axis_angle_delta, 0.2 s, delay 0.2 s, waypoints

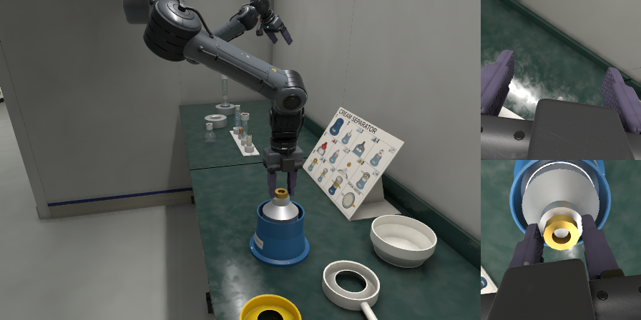R 291 -530 189, -1 0 -100, -100 1 1, 43. L 574 334 501, 61 25 -75, 40 -92 2, 94. Base. Camera 18 -1290 642, 19 89 -41, 98 -21 -2

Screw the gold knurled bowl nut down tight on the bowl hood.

right position: 0.0 0.0 0.1; rotation: -0.01 -0.02 1.00 1.8; gripper: 5.4
left position: 0.0 0.0 0.0; rotation: 0.17 -0.26 -0.95 0.4
base: 0.0 0.0 0.0
